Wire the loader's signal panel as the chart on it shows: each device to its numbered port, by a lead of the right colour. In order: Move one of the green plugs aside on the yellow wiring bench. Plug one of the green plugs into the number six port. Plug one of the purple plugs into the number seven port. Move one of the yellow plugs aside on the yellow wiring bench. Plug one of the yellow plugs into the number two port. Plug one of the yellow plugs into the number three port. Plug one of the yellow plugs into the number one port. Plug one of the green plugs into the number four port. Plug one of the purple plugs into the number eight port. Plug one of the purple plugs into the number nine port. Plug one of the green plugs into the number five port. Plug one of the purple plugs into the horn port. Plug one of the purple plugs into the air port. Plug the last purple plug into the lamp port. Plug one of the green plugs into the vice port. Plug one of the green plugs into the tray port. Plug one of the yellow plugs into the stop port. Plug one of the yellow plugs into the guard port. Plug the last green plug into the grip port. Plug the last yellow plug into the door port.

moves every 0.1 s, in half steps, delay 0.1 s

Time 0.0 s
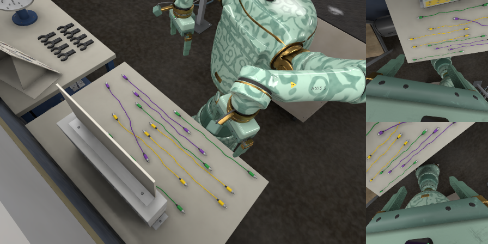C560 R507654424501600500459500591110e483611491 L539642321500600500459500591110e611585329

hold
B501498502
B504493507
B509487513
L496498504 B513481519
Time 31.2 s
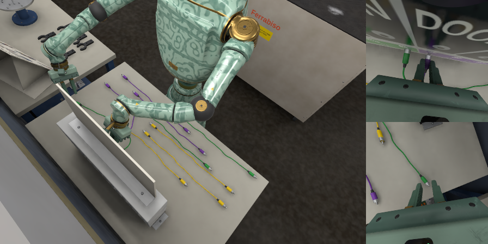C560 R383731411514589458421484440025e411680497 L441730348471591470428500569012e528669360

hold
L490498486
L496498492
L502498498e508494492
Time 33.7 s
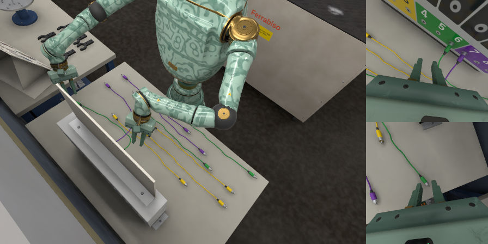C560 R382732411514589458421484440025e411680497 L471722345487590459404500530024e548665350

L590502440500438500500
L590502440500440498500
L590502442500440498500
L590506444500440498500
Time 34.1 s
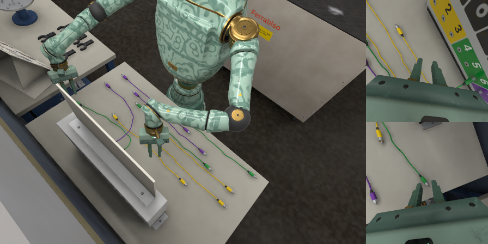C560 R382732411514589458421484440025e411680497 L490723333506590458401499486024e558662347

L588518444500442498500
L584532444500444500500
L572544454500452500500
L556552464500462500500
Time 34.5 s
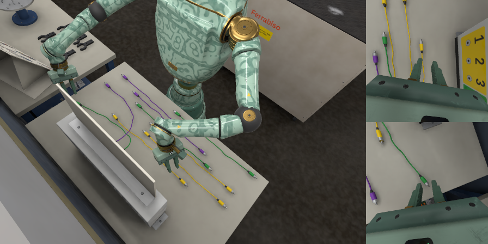C560 R382732411514589458421484440025e411680497 L509727320524591465417500444024e566661347

L534548478500478500500
L514536492498492500500
L504518500
L500506502500500500500
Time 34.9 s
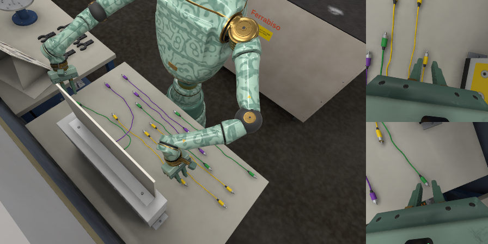C560 R382732411514590458421484440025e411680497 L517737315530591470429500429024e567664348

hold
hold
hold
L502504500
L504510498
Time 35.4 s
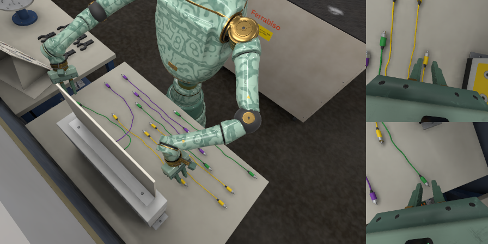C560 R382732411514590458421484440025e411680497 L517738315530591470429500429024e567665348

L506520496500498500500
L508528496500496500500
L508532496500496500500
L506530498
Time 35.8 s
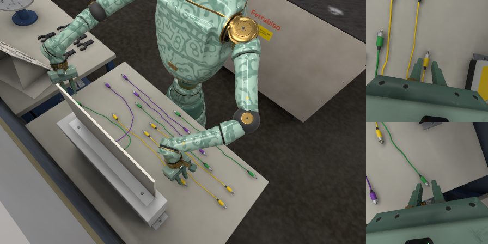C560 R382732411514589458421484440025e411680497 L518742314531591471430500428024e567667349

L504522500
L502514500498500500476
hold
L500502502
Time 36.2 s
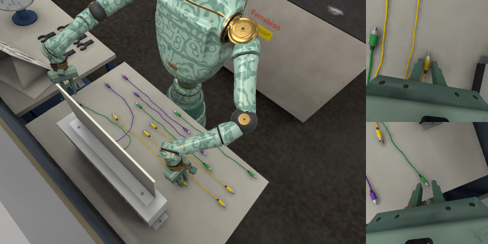C560 R382732411514589458421484440025e411680497 L519747314531590471431500428020e566669350

hold
hold
L502496502
L502488502
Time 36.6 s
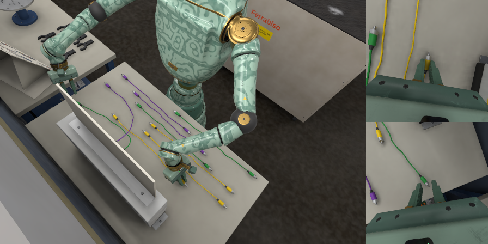C560 R382732411514589458421484440025e411680497 L519747314531590470431500428013e566669350

L502480498
L508478492
L528484476
L548492458
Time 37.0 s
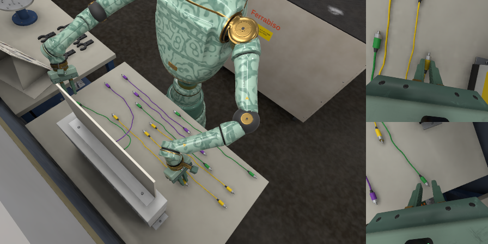C560 R382732411514589458421484440025e411680497 L520744313531590470431500428013e567667349

L564498440
L576500430
L580498426
L580498424e526486500
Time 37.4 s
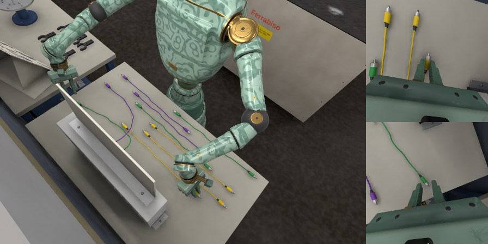C560 R382732411514589458421484440025e411680497 L535743299531590471431500427013e574666349

L578498426e516488500
L578498426e510494500
L576500432
L564504440
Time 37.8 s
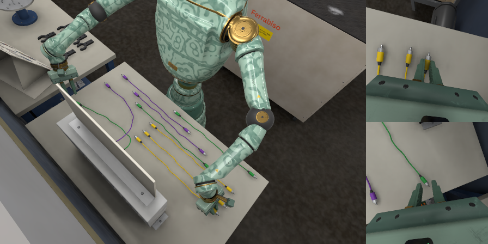C560 R383732411514589458421484440025e411680497 L552744283531591471431500427013e578664349

L546512458
L522518478
L508514492
L500508498500500500512
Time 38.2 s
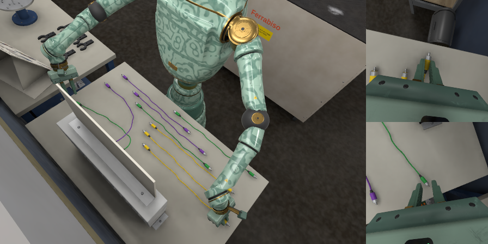C560 R382732411514590458421484440025e411680497 L561747275531591471431500427013e575666349

L500504500
hold
hold
L500498502
L500488502
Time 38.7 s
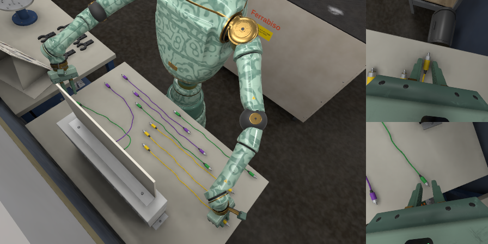C560 R382732411514590458421484440025e411680497 L561748275531591471431500427025e573667349

L500476500
L500456502500502500500
L496442506500506500500
L484442516500518500500
